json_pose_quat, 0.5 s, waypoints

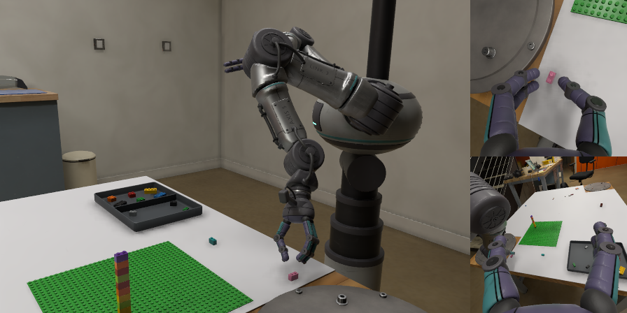R 298 52 338, 47 87 -16, 86 -49 -12, 83, tips 0 -50 96, 8 49 97, -8 49 97. L 176 411 38, 8 58 -81, 85 -46 -25, 18, tips 0 15 96, 8 -14 97, -8 -15 97. Camera 204 1034 352, 11 -97 -23, -99 -12 1
{"right": {"position": [0.298, 0.052, 0.338], "rotation": [0.366, -0.677, -0.348, -0.536], "gripper": 0.083, "thumb": [0.000, -0.050, 0.096], "index": [0.008, 0.049, 0.097], "middle": [-0.008, 0.049, 0.097]}, "left": {"position": [0.176, 0.411, 0.038], "rotation": [0.250, -0.834, -0.457, -0.183], "gripper": 0.018, "thumb": [0.000, 0.015, 0.096], "index": [0.008, -0.014, 0.097], "middle": [-0.008, -0.015, 0.097]}}

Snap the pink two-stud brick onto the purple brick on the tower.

{"left": {"position": [0.178, 0.419, 0.016], "rotation": [0.248, -0.833, -0.458, -0.187], "thumb": [0.000, 0.016, 0.096], "index": [0.008, -0.015, 0.097]}}
